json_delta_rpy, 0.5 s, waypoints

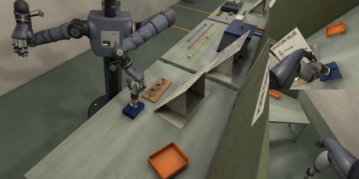R 320 -447 286, 0 0 -100, 100 0 0, 96, tips 15 -12 123, 21 106 124, 4 106 125, -13 107 122, -28 104 102. L 534 151 176, 0 0 -100, -41 -91 0, 36, tips 15 -20 124, 25 -71 126, 6 -72 125, -10 -43 56, -22 -41 51. Base. Camera 1279 80 838, -75 7 -66, 5 100 5

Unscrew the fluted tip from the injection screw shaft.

{"right": {"position": {"x": -0.3, "y": 0.3, "z": 0.2}}, "left": {"position": {"x": -1.0, "y": -0.4, "z": -0.2}, "rotation": {"roll": -0.2, "pitch": 0.2, "yaw": -62.2}, "grip": 0.52, "thumb": {"thumb_x": 0.0, "thumb_y": 6.7, "thumb_z": 0.0}, "index": {"index_x": -1.0, "index_y": -8.2, "index_z": 0.0}, "middle": {"middle_x": 0.0, "middle_y": -7.7, "middle_z": 0.0}, "ring": {"ring_x": 0.1, "ring_y": 3.0, "ring_z": 6.4}, "little": {"little_x": 0.9, "little_y": 2.2, "little_z": 5.1}}}
